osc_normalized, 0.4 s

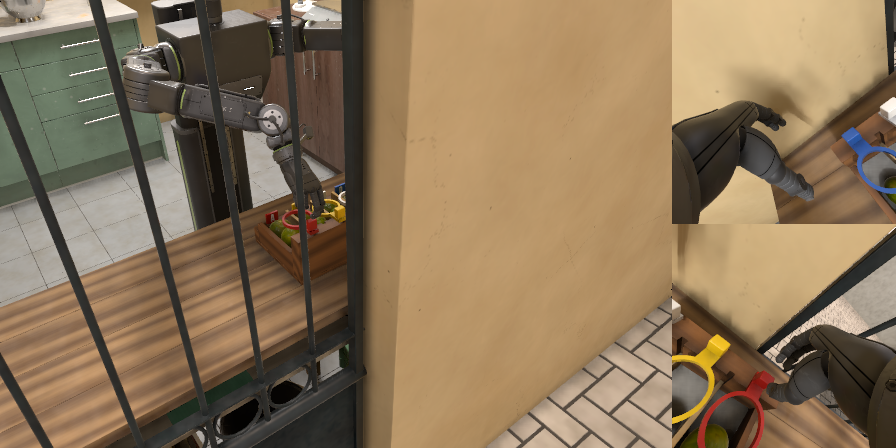R 677 -110 186, 0 0 -100, 100 -1 0, 27, tips 13 20 104, 20 59 105, 5 59 105, -9 34 55, -18 32 50. L 680 177 226, 0 0 -100, -100 1 0, 81, tips 13 8 104, 20 -84 105, 5 -87 105, -8 -34 56, -18 -33 50. Base. Camera 1519 -639 841, -67 47 -57, 59 80 -3

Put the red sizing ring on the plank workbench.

[0.000, 0.006, -0.158, 0.000, 0.000, 0.000, 0.68, 0.001, 0.026, 0.000, 0.000, -0.038, 0.000, 0.000, -0.035, 0.000, 0.000, 0.000, 0.000, 0.000, 0.000, 0.000, -0.004, -0.123, 0.015, 0.000, 0.000, 0.000, -0.10, 0.001, -0.097, 0.002, -0.001, 0.094, 0.002, 0.000, 0.099, 0.000, 0.000, 0.000, 0.000, 0.000, 0.000, 0.000, 0.000, 0.000, 0.000]
